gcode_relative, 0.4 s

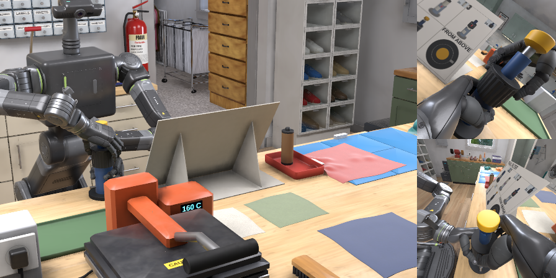R 498 -152 984, -45 22 -87, 46 89 -1, 58, tips 15 13 124, 21 86 125, 4 86 125, -13 82 121, -28 84 109. L 504 -166 905, 51 -81 -29, -85 -53 -1, 31, tips 15 -25 123, 21 -70 124, 4 -73 124, -12 -79 121, -27 -88 110. Base. Camera 1956 -902 1539, -74 59 -31, 62 78 0

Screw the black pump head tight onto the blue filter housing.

T1 G91 G1 X-0.9 Y0.2 Z-0.5 A-0.5 B-0.3 C-33.2 S43.0
T1 M100 (thumb) 0.3 2.3 -1.0
T1 M100 (index) 0.0 -4.1 -0.9
T1 M100 (middle) 0.3 -4.0 -0.9
T1 M100 (ring) 0.0 -4.2 0.0
T1 M100 (little) -0.1 -4.2 0.0
T2 G91 G1 X-0.2 Y0.4 Z0.2 A0.0 B0.0 C0.0 S16.6
